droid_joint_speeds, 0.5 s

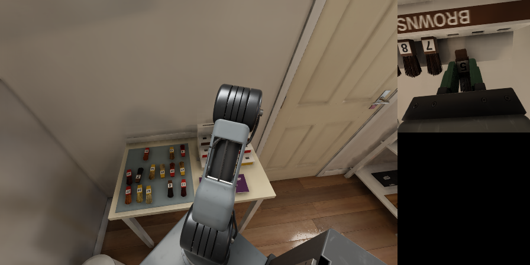R joints 67 31 126 142 44 11, 328 -433 181, 70 -56 -45, 59 80 -7, 23. Torso joints 592. Base. Head -48 44. Camera -6 106 783, 48 -53 -70, -74 -67 0

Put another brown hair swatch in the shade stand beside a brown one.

[0.03, 0.17, -0.11, 0.08, 0.11, 0.05, 0.85, 0.000, 0.000, 0.000, 0.000, 0.00, 0.00]
